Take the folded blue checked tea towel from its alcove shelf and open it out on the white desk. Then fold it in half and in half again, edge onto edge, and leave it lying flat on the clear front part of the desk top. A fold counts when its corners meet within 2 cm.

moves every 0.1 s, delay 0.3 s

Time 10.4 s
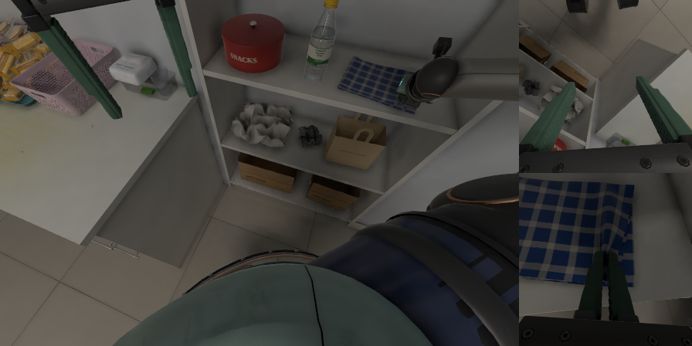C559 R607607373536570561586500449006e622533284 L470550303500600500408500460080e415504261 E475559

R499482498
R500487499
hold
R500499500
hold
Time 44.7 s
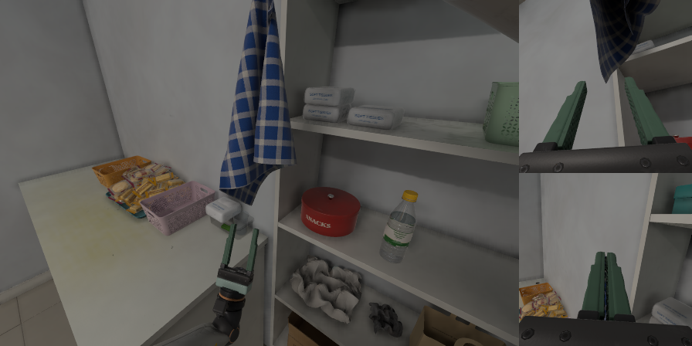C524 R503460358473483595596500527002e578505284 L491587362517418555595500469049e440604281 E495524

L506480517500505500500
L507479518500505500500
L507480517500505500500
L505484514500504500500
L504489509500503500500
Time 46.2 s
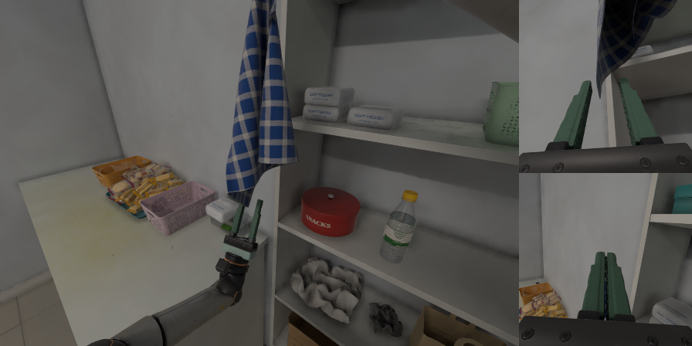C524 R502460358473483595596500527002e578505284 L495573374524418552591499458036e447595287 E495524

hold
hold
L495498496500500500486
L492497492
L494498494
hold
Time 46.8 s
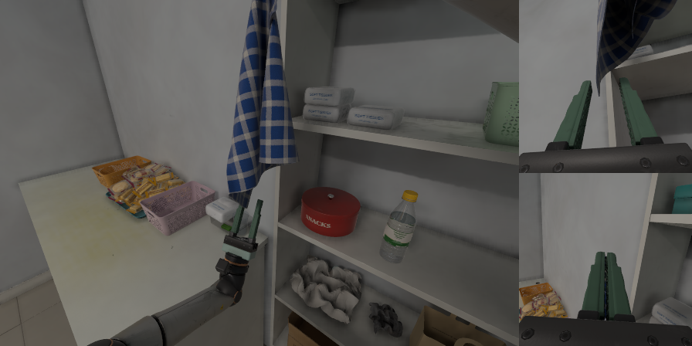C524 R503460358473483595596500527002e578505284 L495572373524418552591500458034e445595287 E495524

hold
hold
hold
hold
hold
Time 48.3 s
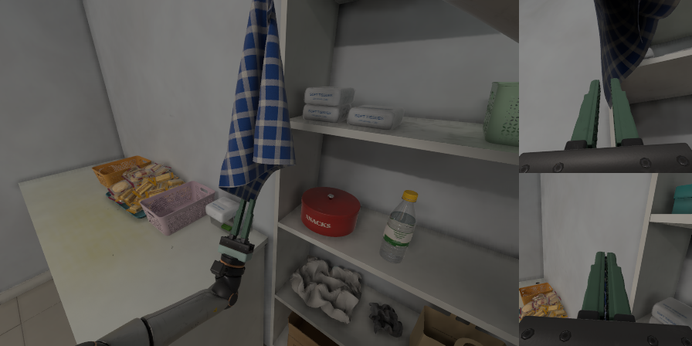C524 R502460358473483595596500527002e578505284 L493572372524418552591500458013e441595287 E495524

hold
L500500500500500500497
hold
hold
hold
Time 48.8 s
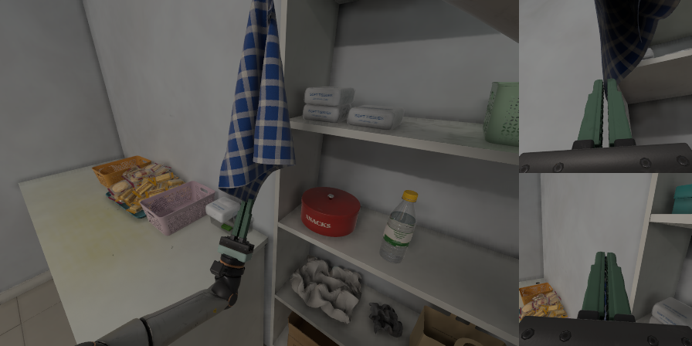C524 R502460358473483595596500527002e578505284 L493572372524418552591500458002e441595287 E495524

hold
L500500500500500500508
hold
hold
hold
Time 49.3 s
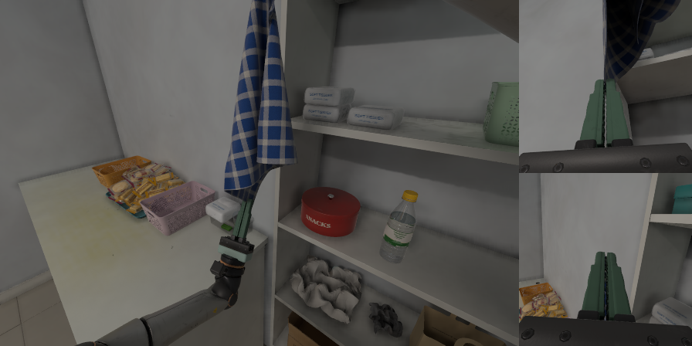C524 R502460358473483595596500527002e578505284 L493572372524418552591500458002e441596287 E495524

hold
hold
R500501501 L499500500499501500500
R501504505 L496497497497503500500
R503509509499499500500 L492493492494506500500
R504515514498498500500 L488489487491510500500
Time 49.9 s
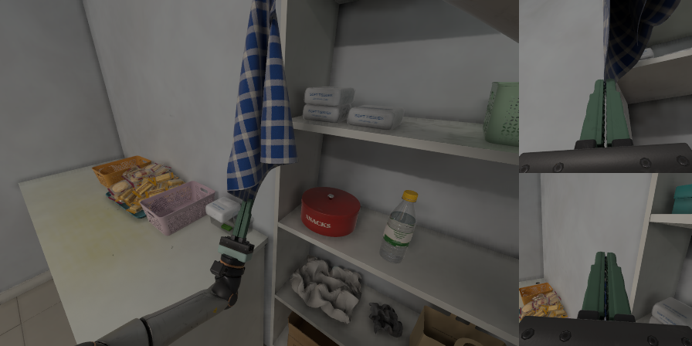C524 R502460358473483595596500527002e578505284 L493572372524418552591499458002e440596287 E495524

R506519518498498499500 L485485483490513500500e447488492
R506520519 L484484482489514500500e449483490
R506520519499498499500 L486485482488514499500
R506520519498498500500 L485484481489514499500
R507520519498498500500 L485483480489514500500
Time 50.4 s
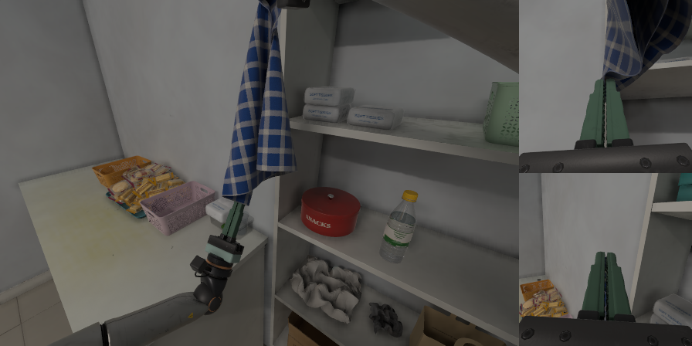C524 R505467365471485595596500529002e582510287 L487566365533426559582492444002e416591282 E495524

R506519518498498499500 L486483481489514500500
R506520518498498499500 L487482481488514499500
R504521516498498500500 L488481483488514499500
R504523515498498500500 L489480484489514499500
R503525514498498499500 L491479484488513499500
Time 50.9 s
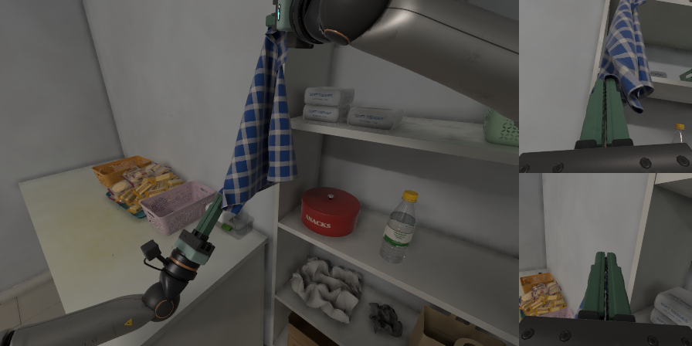C524 R508478375467489594594500533002e585516291 L480557354548440564565476428002e394580272 E495524

R503526514498497499500 L492477485486511499500
R502528513499496499500e508512503 L493476487485510499500
R502531512499496499500 L494475487485509499500
R500532510498496499500 L496474487485509499500
R500533509498496499500 L497472488485509499500e490477485
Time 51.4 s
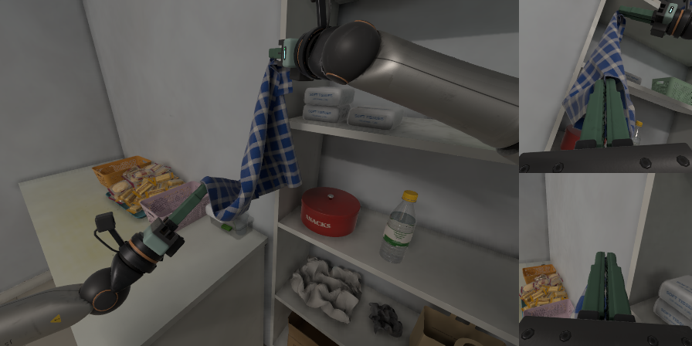C524 R509492384463492593593500537002e589523294 L475546345562454564547456423002e382568261 E495524

R500533508498496499500 L498471489484509499500
R500534508498496499500 L499470488484509498500
R499534506498496499500 L499471489484509498500
R498534505498496499500 L499471491484509499500
R498533504498496499500 L501471493485509499500
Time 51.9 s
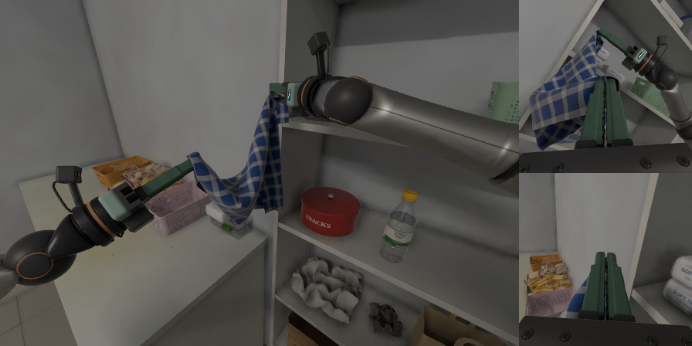C524 R510509389456496590590500544002e593532296 L473531338572472563533434433002e378557253 E495524

R498535502498496499500 L503470495484508498500
R497537498499494500500 L504467499484506497500
R496541494500492500500 L504463502484503497500
R494545489500490500500 L506461508483501496500
R493546485500489500500 L507460514483499495500
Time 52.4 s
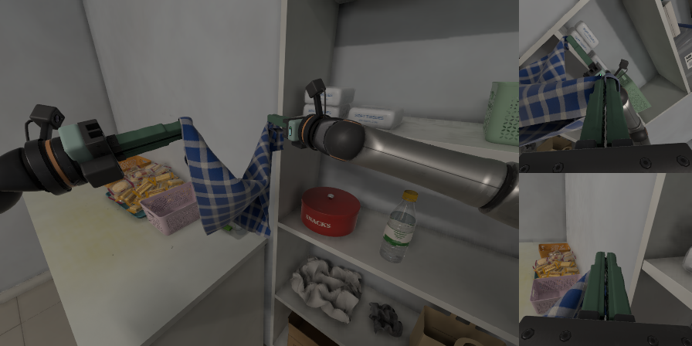C524 R509528391449500586586500551002e596542298 L474515334581487557521415452002e379549255 E495524

R492547482500488500500 L509459518483499494500
R491547479500488500500 L510459519483499494500
R490546476500488500500 L511461521484498495500
R488544473501488501500 L511464522486498496500e532466514
R485541469502487503500 L512471524490497498500
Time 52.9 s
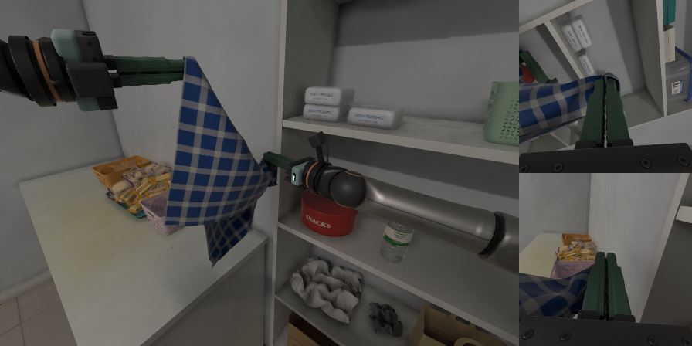C524 R505553383433500575575500567002e602560296 L477493340582498558511402481002e389531264 E495524

R483539466503487504500 L512477525493496499500
R486530472503490504500 L510484522495497500500
R490520480502493503500 L506488515497498500500
R494509490 L502494507
L501498502
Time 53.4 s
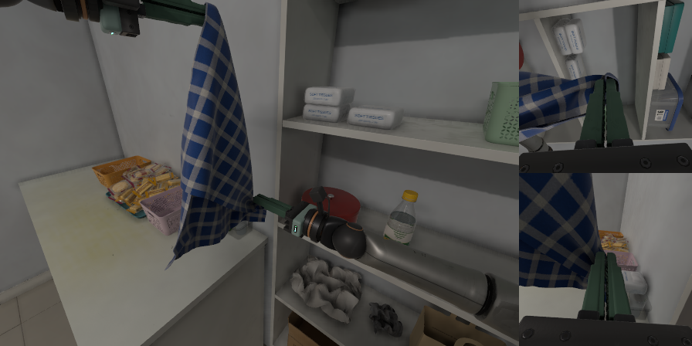C524 R498575367418494557557500582002e603584289 L484477353579507560507400503002e407517272 E495524

R499501500500499500500 L500499500500499499500
R500501500 L500500500
hold
hold
hold
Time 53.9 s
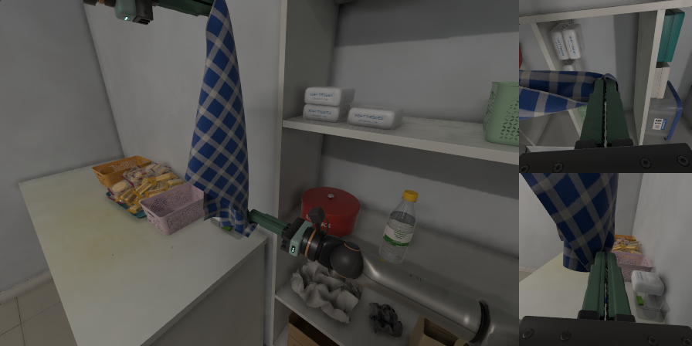C524 R496578363416491553553500585002e603588288 L485475356578508562506400505002e410515272 E495524

hold
hold
hold
hold
hold
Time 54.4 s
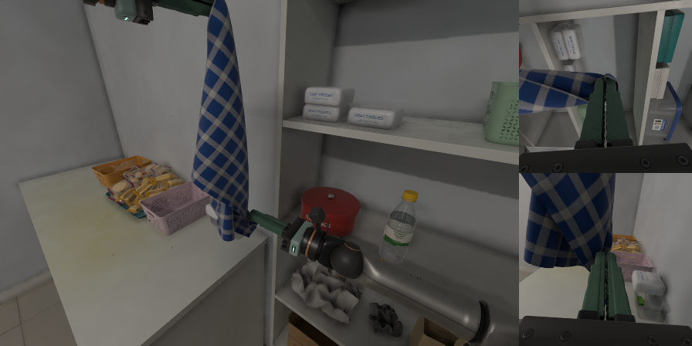C524 R496578363416491553553500585002e603588288 L485475356578508562506400505002e410515272 E495524

hold
hold
hold
hold
hold
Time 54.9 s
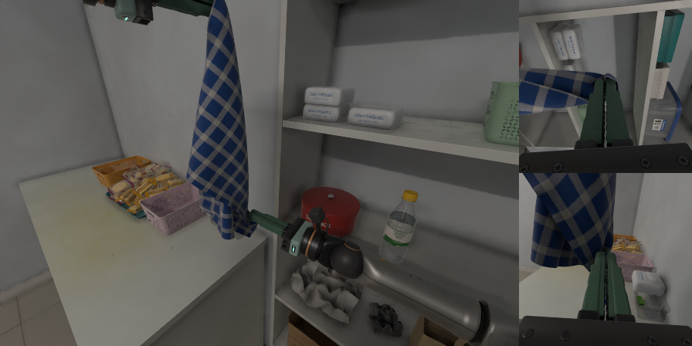C524 R496578363416491553553500585002e603588288 L485475356578508562506400505002e410515272 E495524

hold
hold
hold
hold
hold
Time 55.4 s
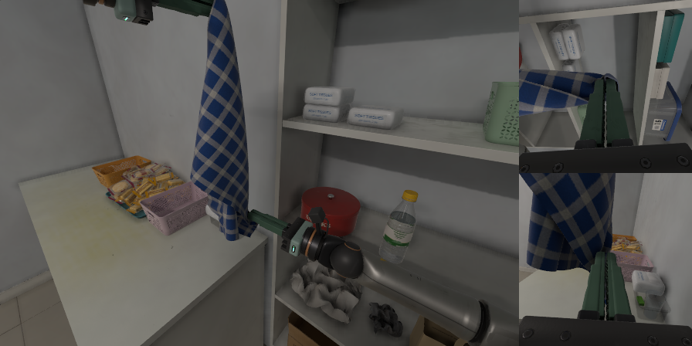C524 R496578363416491553553500585002e603588288 L485475356578508562506400505002e410515272 E495524

hold
hold
hold
hold
R500500500500500500522
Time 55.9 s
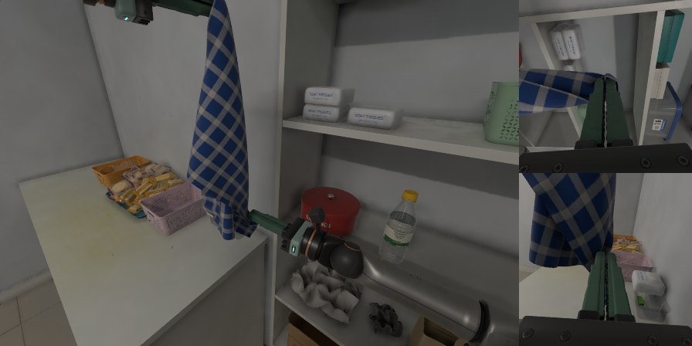C524 R496578363416491553553500585002e603588288 L485475356578508562506400505002e410515272 E495524

hold
hold
hold
hold
hold
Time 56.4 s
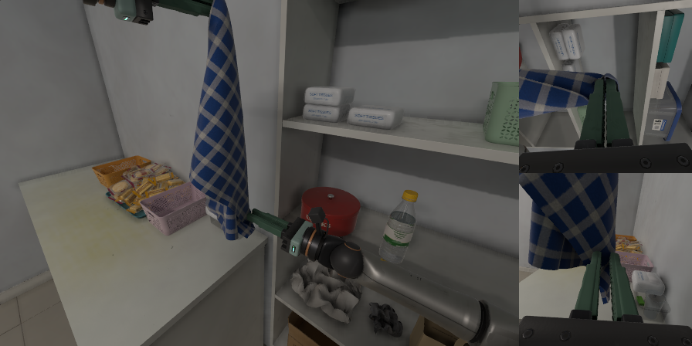C524 R496578363416491553553500585020e603588288 L485475356578508562506400505002e410515272 E495524

hold
hold
hold
hold
hold
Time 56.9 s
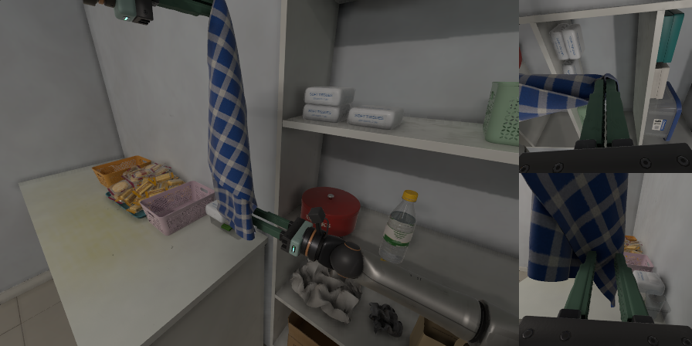C524 R496578363416491553553500585024e603588288 L485475356578508562506400505002e410515272 E495524

hold
hold
R507500495500500500520
R516500489
R525501485
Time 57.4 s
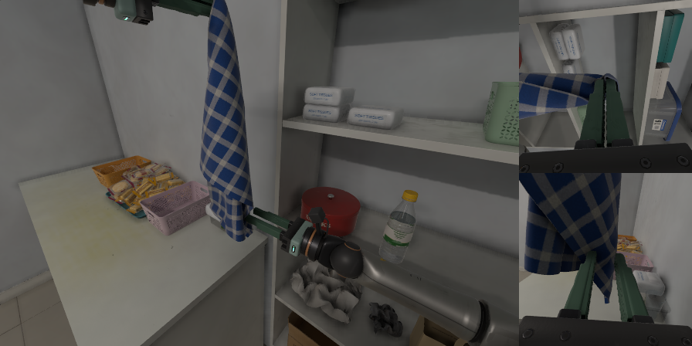C524 R496578363416491553553500585024e603588288 L485475356578508562506400505002e410515272 E495524

R530501482
R532503481500498499500
R533505482499496498500
R533507483498496498500
R532506484499497498500
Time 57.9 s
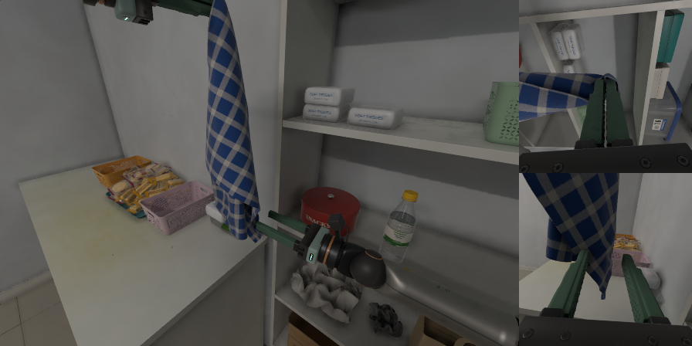C524 R507579356416492553553500585044e614586277 L485475356578508562506400505002e410515272 E495524

R525505487499497498500
R517504491
R508502496
R502501499500499500500e502495499
hold
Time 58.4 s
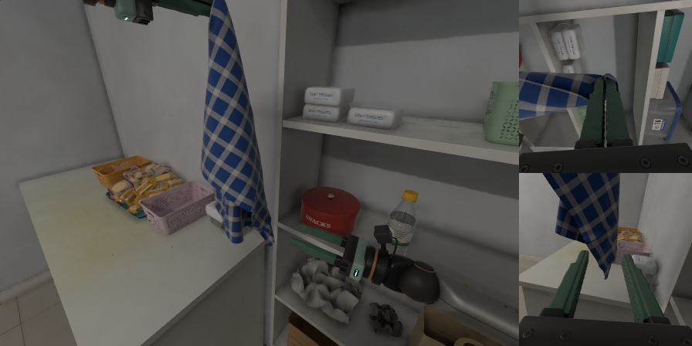C524 R524582348412496548548500588044e624580266 L485475356578508562506400505002e410515272 E495524

R500500500
hold
hold
hold
hold
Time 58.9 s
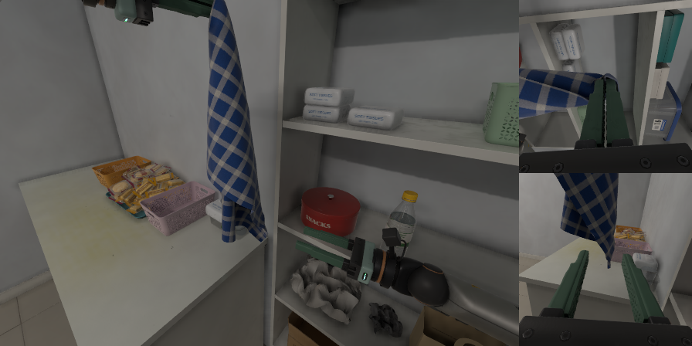C524 R525583347412496547547500588044e624579265 L485475356578508562506400505002e409515272 E495524

hold
hold
hold
hold
hold
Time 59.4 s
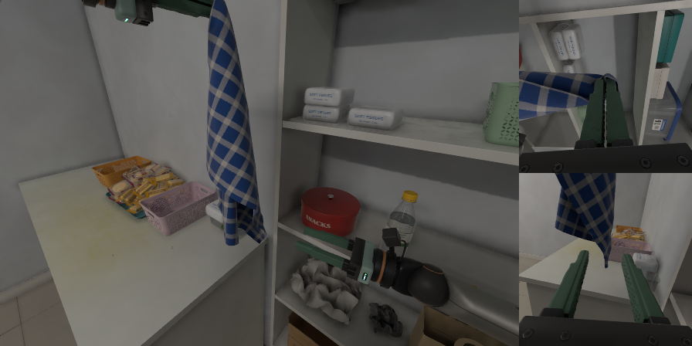C524 R525583347412496547547500588044e624579265 L485475356578508562506400505002e409515272 E495524

hold
hold
hold
hold
hold
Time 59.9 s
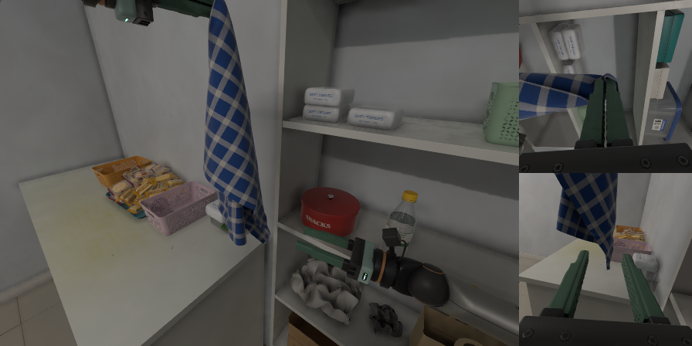C524 R525583347412496547547500588044e624579265 L485475356578508562506400505002e409515272 E495524

hold
hold
hold
hold
hold
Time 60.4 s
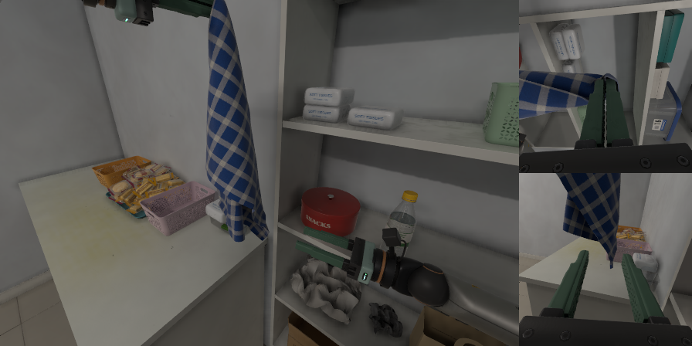C524 R525583347412496547547500588044e624579265 L485475356578508562506400505002e409515272 E495524

hold
hold
hold
hold
hold
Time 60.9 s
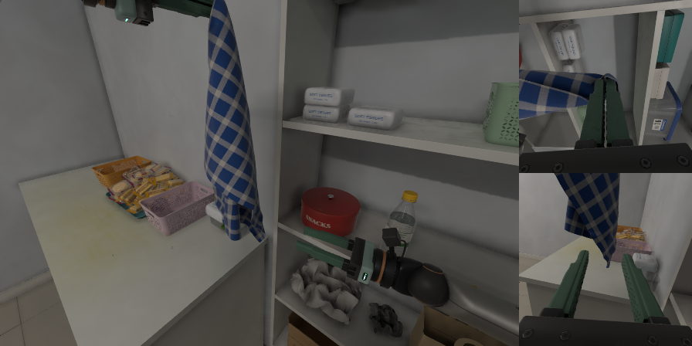C524 R525583347412496547547500588044e624579265 L485475356578508562506400505002e409515272 E495524

hold
hold
hold
hold
hold
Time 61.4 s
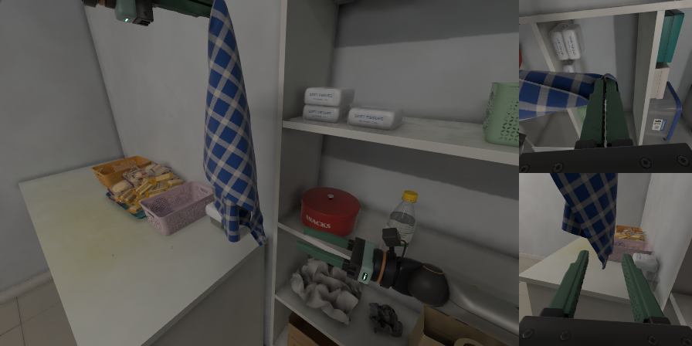C524 R525583347412496547547500588044e624579265 L485475356578508562506400505002e409515272 E495524

hold
hold
hold
hold
hold
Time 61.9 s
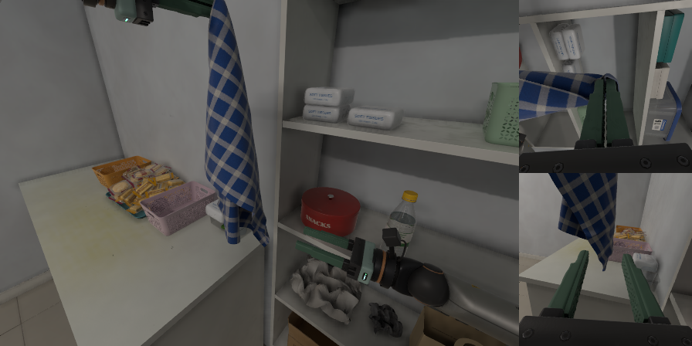C524 R525583347412496547547500588044e624579265 L485475356578508562506400505002e409515272 E495524

hold
hold
hold
hold
hold
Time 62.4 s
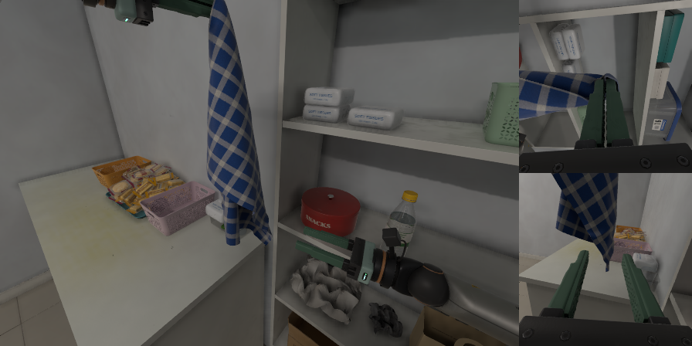C524 R525583347412496547547500588044e624579265 L485475356578508562506400505002e409515272 E495524

hold
hold
hold
hold
hold
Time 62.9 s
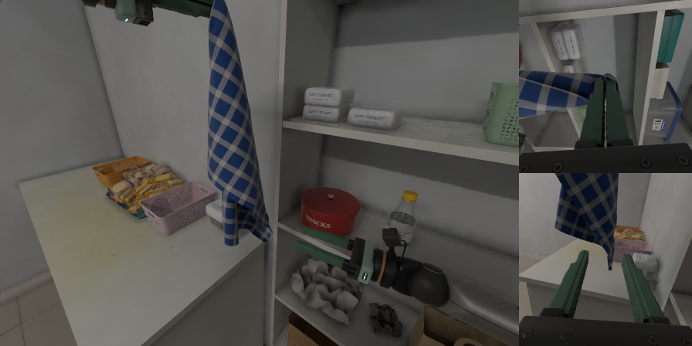C524 R525583347412496547547500588044e624579265 L485475356578508562506400505002e409515272 E495524

hold
hold
hold
hold
hold
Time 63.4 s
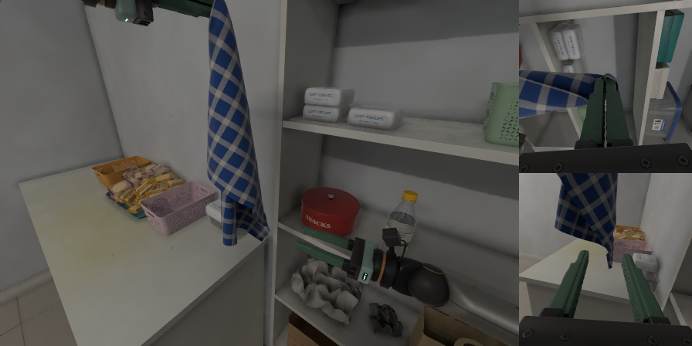C524 R525583347412496547547500588044e624579265 L485475356578508562506400505002e409515272 E495524

hold
hold
hold
hold
hold
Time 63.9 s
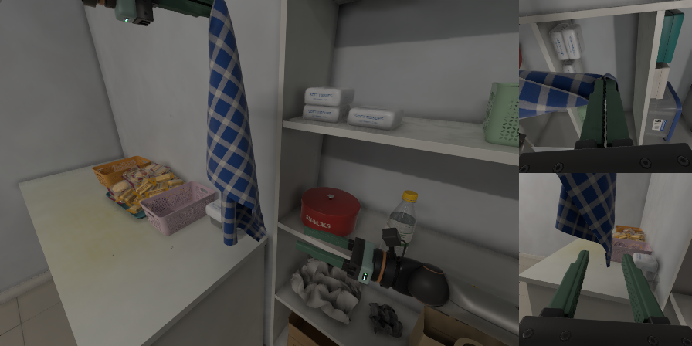C524 R525583347412496547547500588044e624579265 L485475356578508562506400505002e409515272 E495524

hold
hold
hold
hold
hold
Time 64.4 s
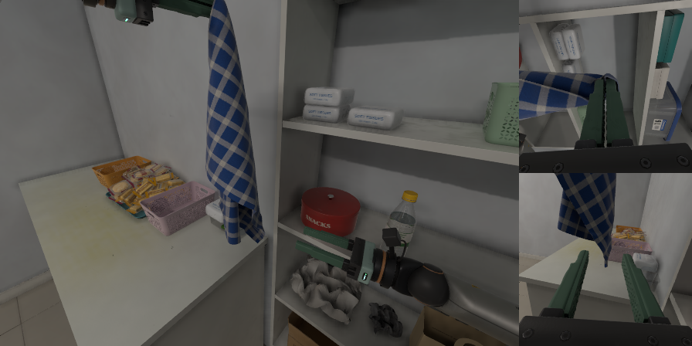C524 R525583347412496547547500588044e624579265 L485475356578508562506400505002e409515272 E495524

hold
hold
hold
hold
hold
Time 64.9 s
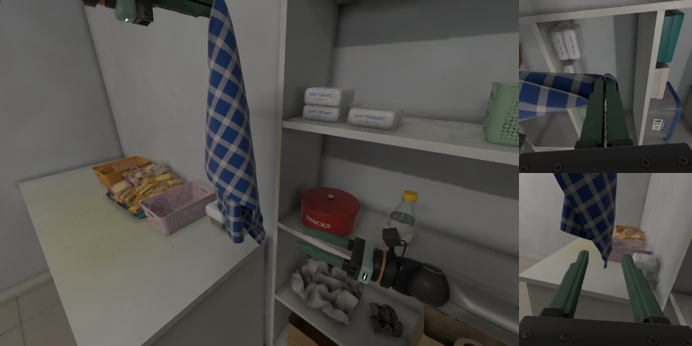C524 R525583347412496547547500588044e624579265 L485475356578508562506400505002e409515272 E495524

hold
hold
hold
hold
hold
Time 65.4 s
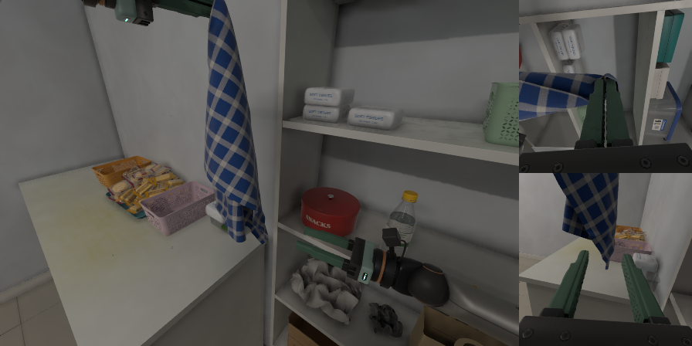C524 R525583347412496547547500588044e624579265 L485475356578508562506400505002e409515272 E495524

hold
hold
hold
hold
hold
hold
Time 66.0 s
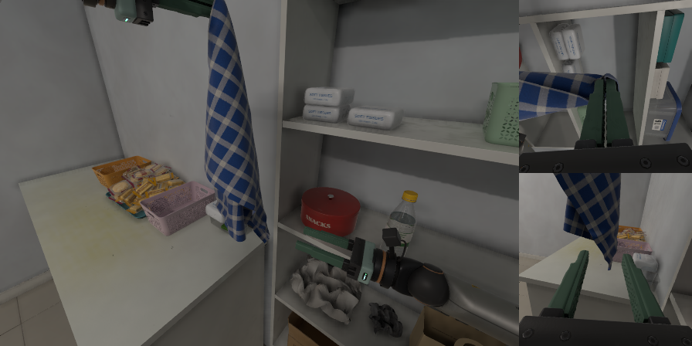C524 R525583347412496547547500588044e624579265 L485475356578508562506400505002e409515272 E495524

hold
hold
hold
hold
hold
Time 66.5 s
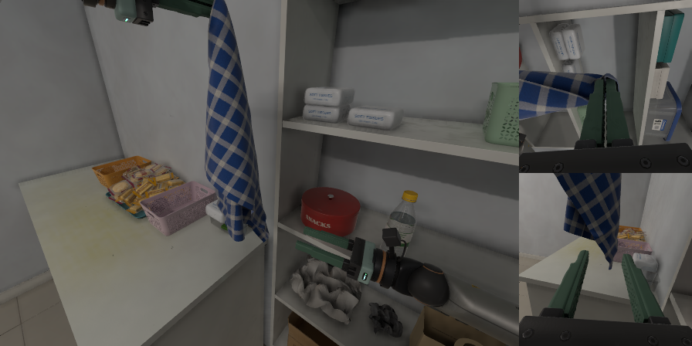C524 R525583347412496547547500588044e624579265 L485475356578508562506400505002e409515272 E495524

hold
hold
hold
hold
hold
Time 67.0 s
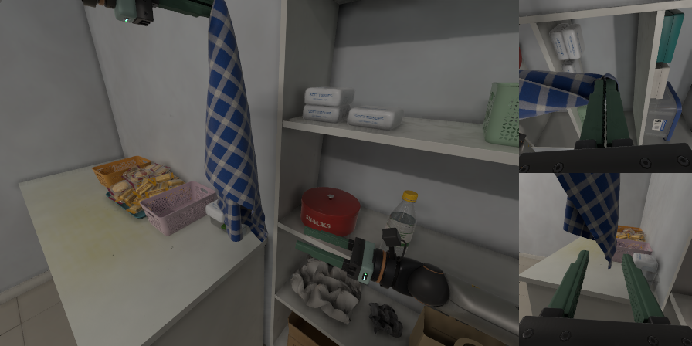C524 R525583347412496547547500588044e624579265 L485475356578508562506400505002e409515272 E495524

hold
hold
hold
hold
hold
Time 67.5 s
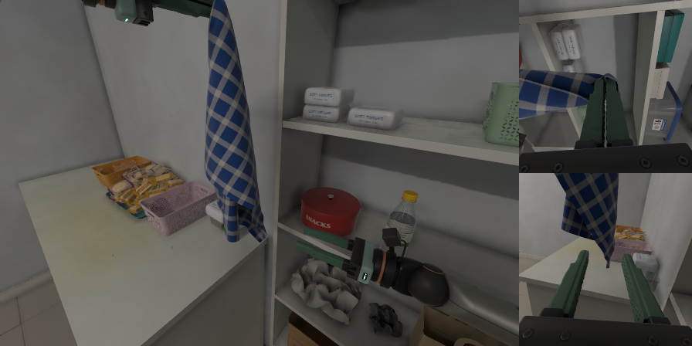C524 R525583347412496547547500588044e624579265 L485475356578508562506400505002e409515272 E495524

hold
hold
hold
hold
hold
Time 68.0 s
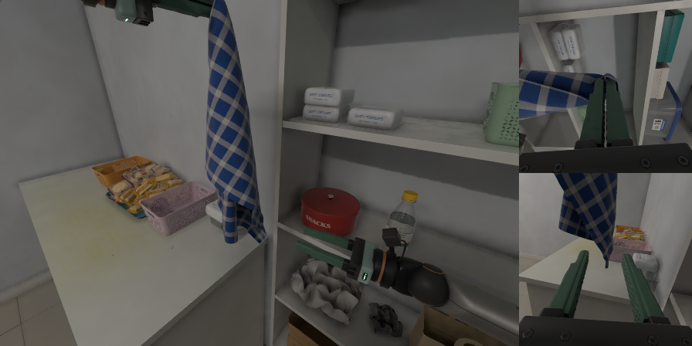C524 R525583347412496547547500588044e624579265 L485475356578508562506400505002e409515272 E495524

hold
hold
hold
hold
hold
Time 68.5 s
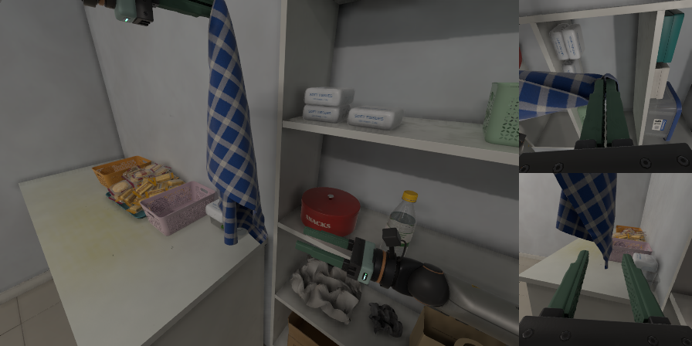C524 R525583347412496547547500588044e624579265 L485475356578508562506400505002e409515272 E495524

hold
hold
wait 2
L500500500501501501500
L500500500507501506500
L500500500515502511500
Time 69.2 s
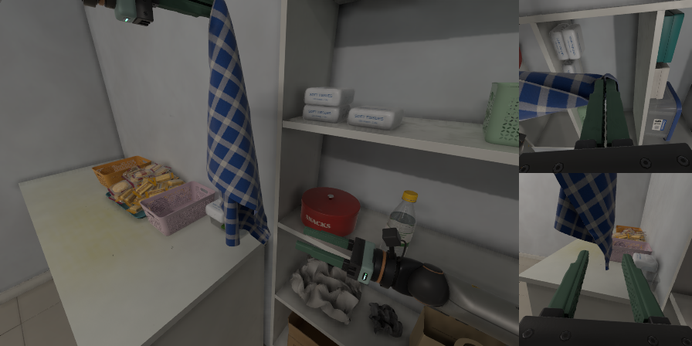C524 R525583347412496547547500588044e624579265 L485475356578508562506400505002e409515272 E495524

L500499500523503517500
L500500500529503522500
L500500500533503525500
L500500500534504526500
L500500500534504526500
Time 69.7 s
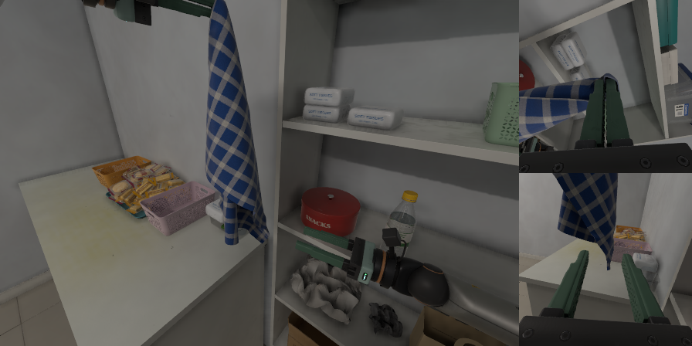C524 R525583347412496547547500588044e624579265 L485475356579508561531409472002e410517274 E495524

L500500500535504526500
L501500500535504527500
L501500500536504527500
L500500500535504526500
L500500500535504527500
